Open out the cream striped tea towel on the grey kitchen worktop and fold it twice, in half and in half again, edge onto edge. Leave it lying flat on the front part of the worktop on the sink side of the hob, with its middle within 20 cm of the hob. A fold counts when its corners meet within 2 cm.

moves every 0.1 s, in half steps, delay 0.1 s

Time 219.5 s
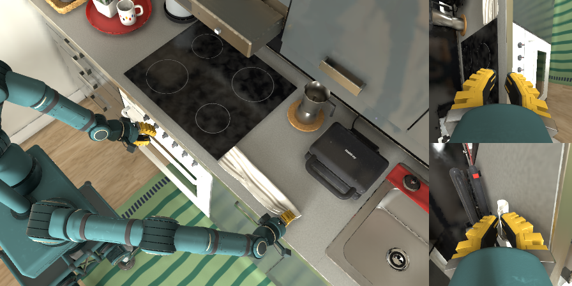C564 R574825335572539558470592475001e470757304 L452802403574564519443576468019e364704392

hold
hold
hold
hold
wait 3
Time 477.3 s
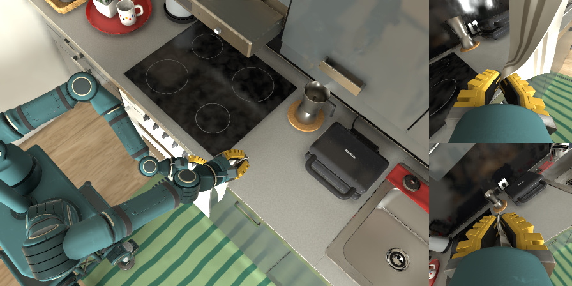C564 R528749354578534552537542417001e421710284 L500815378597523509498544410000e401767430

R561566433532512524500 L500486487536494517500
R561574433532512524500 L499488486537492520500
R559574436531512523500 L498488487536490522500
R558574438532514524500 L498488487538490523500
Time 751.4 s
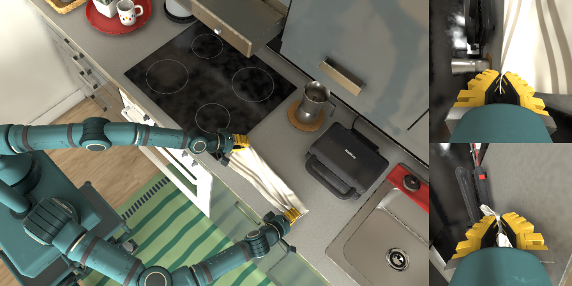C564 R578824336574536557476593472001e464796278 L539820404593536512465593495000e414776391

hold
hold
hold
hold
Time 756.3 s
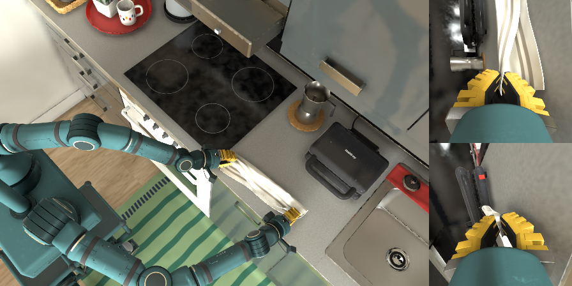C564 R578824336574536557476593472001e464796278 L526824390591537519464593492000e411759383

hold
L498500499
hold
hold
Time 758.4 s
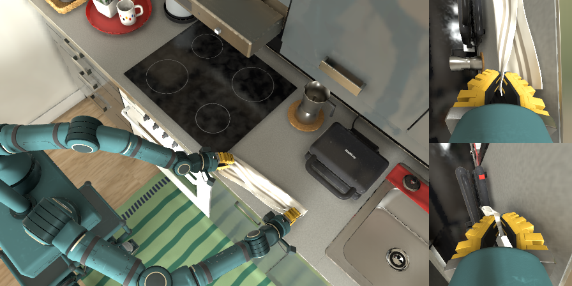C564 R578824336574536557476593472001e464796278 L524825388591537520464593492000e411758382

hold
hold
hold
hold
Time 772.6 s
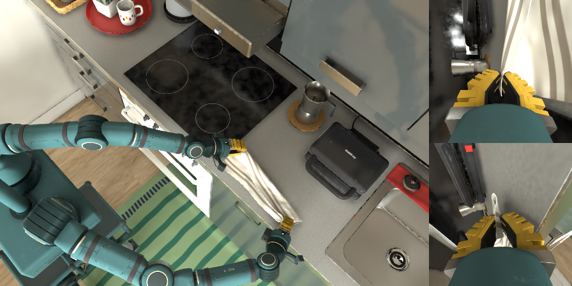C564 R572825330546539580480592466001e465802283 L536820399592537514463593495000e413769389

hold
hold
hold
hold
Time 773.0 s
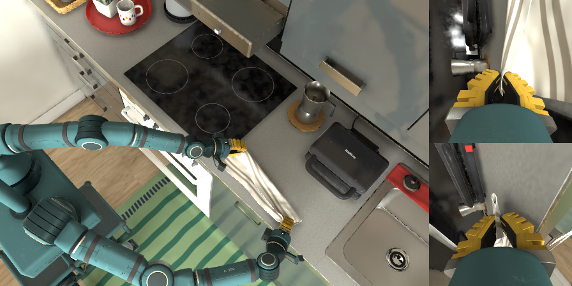C564 R572825330546539580480592466001e465802283 L536820399592537514463593495000e413769389

hold
hold
hold
hold
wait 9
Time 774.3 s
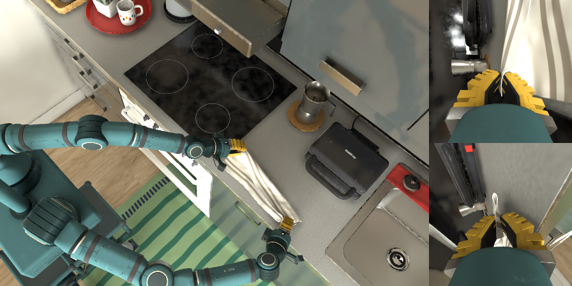C564 R572825330546539580480592466001e465802283 L536820399592537514463593495000e413769389

hold
hold
hold
hold
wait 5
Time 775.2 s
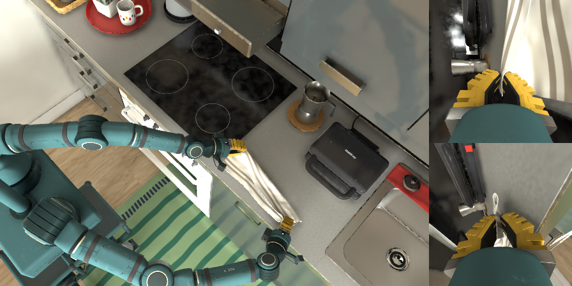C564 R572825330546539580480592466001e465802283 L536820399592537514463593495000e413769389

hold
hold
hold
hold
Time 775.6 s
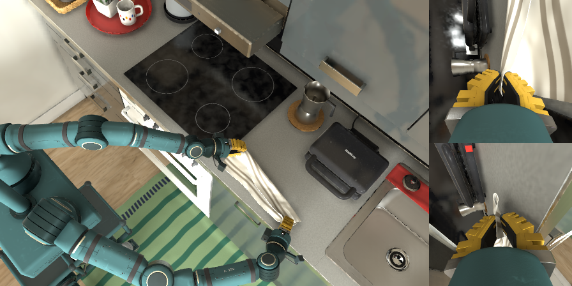C564 R572825330546539580480592466001e465802283 L536820399592537514463593495000e413769389

hold
hold
hold
hold
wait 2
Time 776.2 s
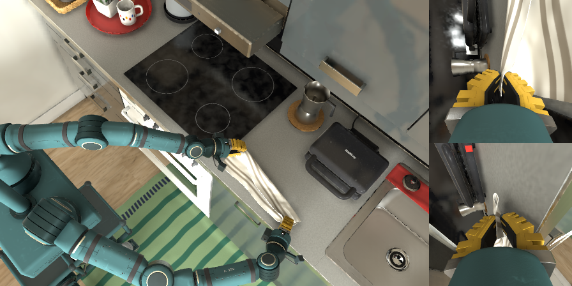C564 R572825330546539580480592466001e465802283 L536820399592537514463593495000e413769389

hold
hold
hold
hold
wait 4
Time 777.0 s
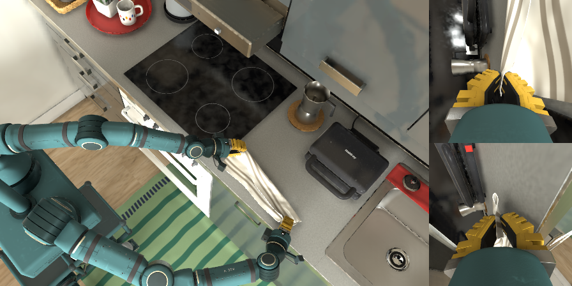C564 R572825330546539580480592466001e465802283 L536820399592537514463593495000e413769389

hold
hold
hold
hold
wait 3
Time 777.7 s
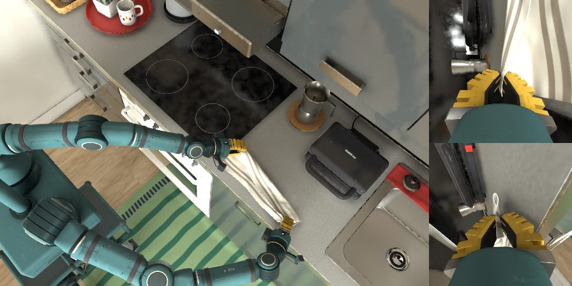C564 R572825330546539580480592466001e465802283 L536820399592537514463593495000e413769389

hold
hold
hold
hold
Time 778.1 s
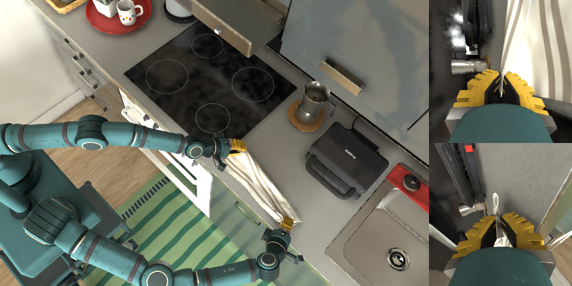C564 R572825330546539580480592466001e465802283 L536820399592537514463593495000e413769389

hold
hold
hold
hold
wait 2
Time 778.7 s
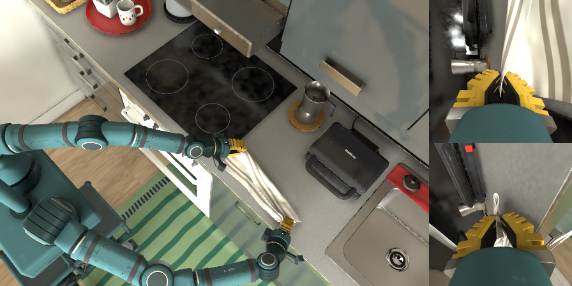C564 R572825330546539580480592466001e465802283 L536820399592537514463593495000e413769389

hold
hold
hold
hold
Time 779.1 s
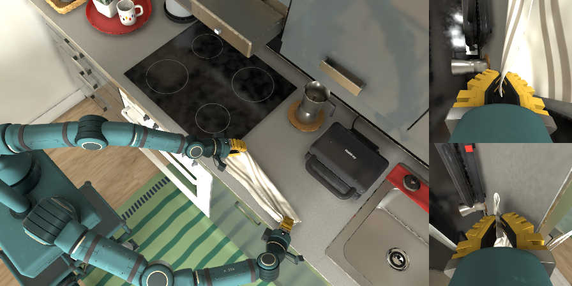C564 R572825330546539580480592466001e465802283 L536820399592537514463593495000e413769389

hold
hold
hold
hold
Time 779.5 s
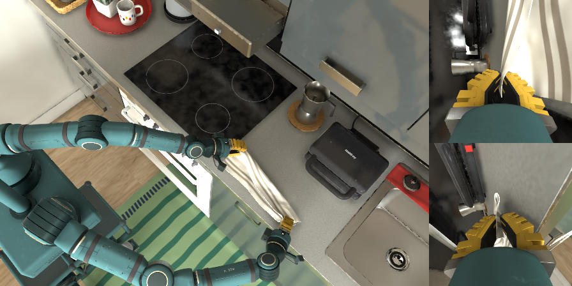C564 R572825330546539580480592466001e465802283 L536820399592537514463593495000e413769389

hold
hold
hold
hold
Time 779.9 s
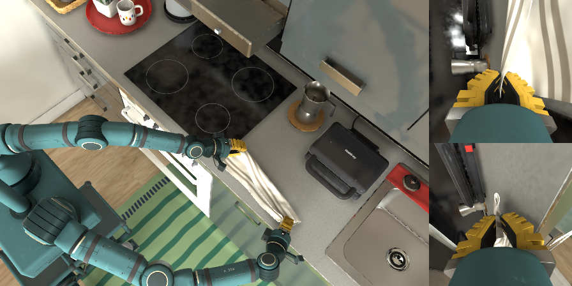C564 R572825330546539580480592466001e465802283 L536820399592537514463593495000e413769389

hold
hold
hold
hold
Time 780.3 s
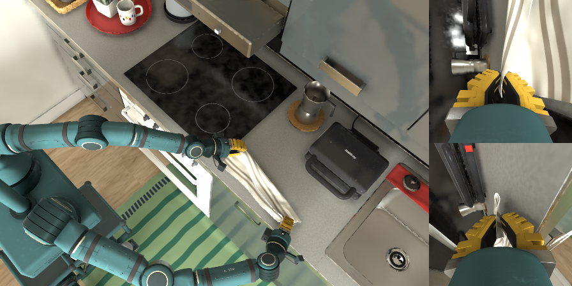C564 R572825330546539580480592466001e465802283 L536820399592537514463593495000e413769389

L497500496500498500500
L492504494
L486506488500496500500
L483510486500494500500
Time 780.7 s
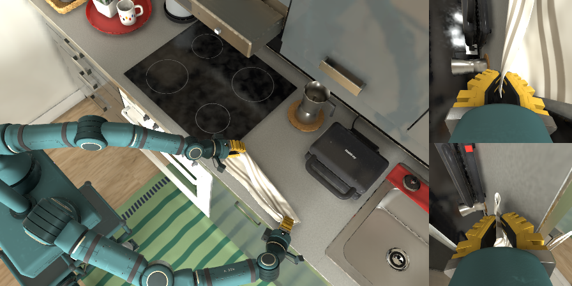C564 R572825329546539580480592466001e465802283 L535820398592537515463593494000e413768388

L483510482500494500500
L481512481500496500500
L482512483500496500500
L483512484500494500500
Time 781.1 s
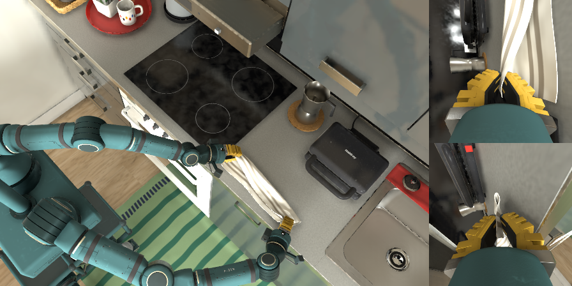C564 R572825330546539580480592466001e465802283 L531823394591537518463593493000e412764385

L489508487
L493506492
R500500500 L497504496
hold
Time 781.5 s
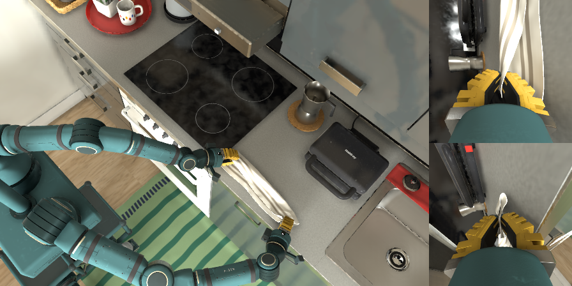C564 R572825330546539580480592466001e465802283 L529824392591537520464593492000e412763383

hold
hold
hold
hold
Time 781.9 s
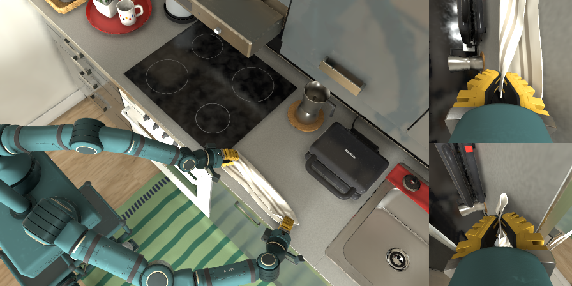C564 R572825329546539580480592466001e465802283 L529824392591537520464593492000e412763383

hold
R500500500500500500518
hold
hold
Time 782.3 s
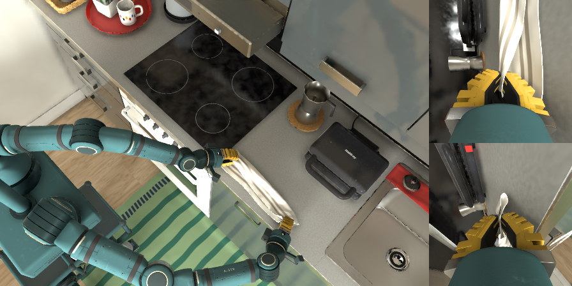C564 R572825329546539580480592466003e465802283 L529824392591537520464593492000e412763383

hold
hold
hold
hold
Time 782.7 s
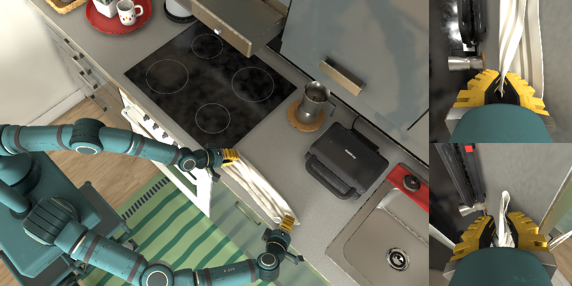C564 R572825329546539580480592466020e465802283 L529824392591537520464593492000e412763383

hold
hold
R505498496500504500500
R509498491500508500500
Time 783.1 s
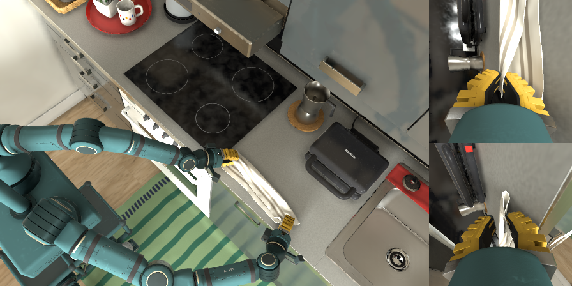C564 R572825329546539580480592466020e465802283 L529824392591537520464593492000e412763383

R518496483500514500500
R524494477500520500500
R530490470500524500500
R529490468498526499500
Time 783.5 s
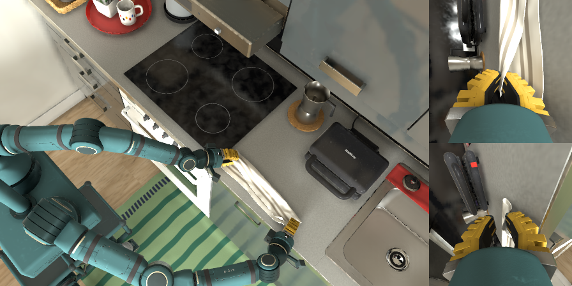C564 R576824326555539574476592469020e465801282 L529824392591537520464593492000e412763383

R520488463497524501500
R505484462496516503500
R488476459495506504500
R472476464492496507540
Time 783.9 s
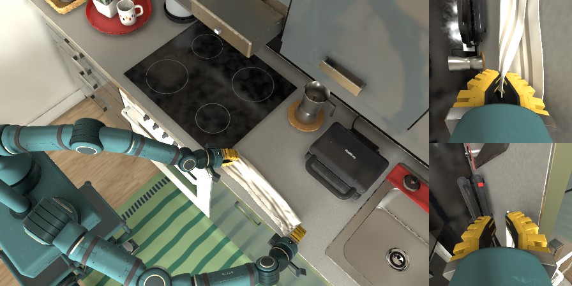C564 R579821318564541565471591471020e464798279 L529824392591537520464593492000e412763383

R460478474491490509500
R451484490491486509500e475468457
R439492512491484509500
R426502533489482508500
